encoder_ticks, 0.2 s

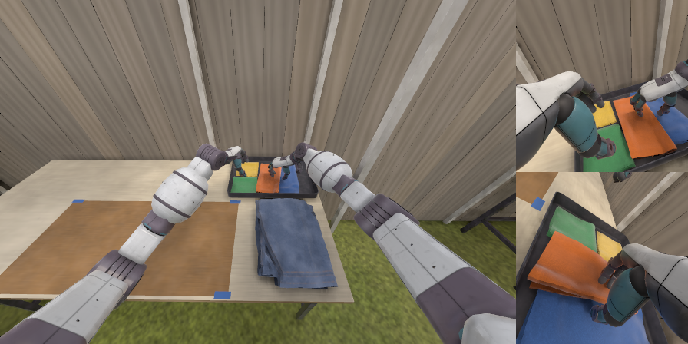R joints 62 21 -52 50 79 -53 -59, 876 -124 841, 15 -1 -99, 42 91 6, 48, tips 22 24 153, 30 92 155, 6 92 154. L joints 41 24 -31 97 29 -61 40, 785 68 988, 16 -39 -91, -98 1 -18, 71, tips 21 -12 153, 30 -103 154, 6 -104 154. Torso joints 562. Base. Head 0 42. Camera 121 0 1549, 74 0 -67, 0 -100 0
2758,2286,1458,2616,2948,1444,1374,48,22,24,153,30,92,155,6,92,154,2520,2324,1693,3153,2381,1351,2507,71,21,-12,153,30,-103,154,6,-104,154,562,0,0,2048,2047,2525

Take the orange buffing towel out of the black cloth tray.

2756,2282,1460,2607,2949,1447,1365,48,22,24,153,30,92,155,6,92,154,2520,2324,1693,3152,2381,1351,2506,72,21,-12,153,30,-104,154,6,-104,154,562,0,0,2048,2047,2524
